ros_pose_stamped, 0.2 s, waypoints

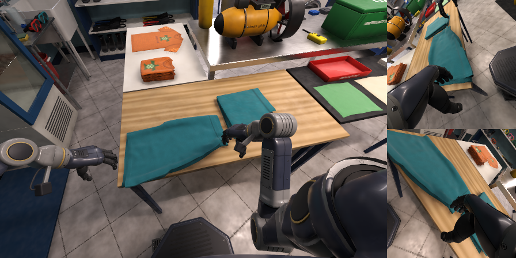R 364 -243 899, -12 -5 -99, 91 39 -13, 69, tips 15 5 124, 21 89 126, 4 90 125, -13 91 122, -27 92 108. L 377 251 900, -3 7 -100, -37 93 8, 69, tips 15 -5 125, 21 -89 125, 4 -90 125, -13 -90 122, -27 -88 109. Base. Camera 92 -28 1444, 59 -12 -80, -22 -98 -1
right_pose: {position: {x: 0.3643, y: -0.2430, z: 0.8990}, orientation: {x: -0.549, y: -0.833, z: 0.055, w: 0.037}}
right_gripper: {position: 0.0689}
right_thumb: {thumb_x: 0.0150, thumb_y: 0.0055, thumb_z: 0.1244}
right_index: {index_x: 0.0209, index_y: 0.0893, index_z: 0.1256}
right_middle: {middle_x: 0.0040, middle_y: 0.0895, middle_z: 0.1252}
right_ring: {ring_x: -0.0128, ring_y: 0.0905, ring_z: 0.1218}
right_little: {little_x: -0.0274, little_y: 0.0917, little_z: 0.1079}
left_pose: {position: {x: 0.3766, y: 0.2508, z: 0.9001}, orientation: {x: 0.187, y: -0.982, z: -0.037, w: 0.009}}
left_gripper: {position: 0.0693}
left_thumb: {thumb_x: 0.0151, thumb_y: -0.0049, thumb_z: 0.1247}
left_index: {index_x: 0.0213, index_y: -0.0887, index_z: 0.1254}
left_middle: {middle_x: 0.0043, middle_y: -0.0897, middle_z: 0.1254}
left_ring: {ring_x: -0.0127, ring_y: -0.0904, ring_z: 0.1218}
left_little: {little_x: -0.0265, little_y: -0.0880, little_z: 0.1095}
base: {forward: 0.0000, left: 0.0000, turn_left: 0.000}

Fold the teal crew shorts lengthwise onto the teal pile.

right_pose: {position: {x: 0.3669, y: -0.2274, z: 0.9024}, orientation: {x: -0.511, y: -0.857, z: 0.050, w: 0.032}}
right_thumb: {thumb_x: 0.0150, thumb_y: 0.0045, thumb_z: 0.1244}
right_index: {index_x: 0.0210, index_y: 0.0888, index_z: 0.1256}
right_middle: {middle_x: 0.0040, middle_y: 0.0885, middle_z: 0.1252}
right_ring: {ring_x: -0.0128, ring_y: 0.0903, ring_z: 0.1218}
right_little: {little_x: -0.0274, little_y: 0.0897, little_z: 0.1089}
left_pose: {position: {x: 0.3999, y: 0.2317, z: 0.9057}, orientation: {x: 0.169, y: -0.985, z: -0.031, w: 0.006}}
left_gripper: {position: 0.0682}
left_thumb: {thumb_x: 0.0150, thumb_y: -0.0058, thumb_z: 0.1247}
left_index: {index_x: 0.0213, index_y: -0.0882, index_z: 0.1254}
left_middle: {middle_x: 0.0042, middle_y: -0.0897, middle_z: 0.1254}
left_ring: {ring_x: -0.0127, ring_y: -0.0901, ring_z: 0.1218}
left_little: {little_x: -0.0275, little_y: -0.0913, little_z: 0.1081}
base: {forward: -0.0003, left: 0.0000, turn_left: 0.000}
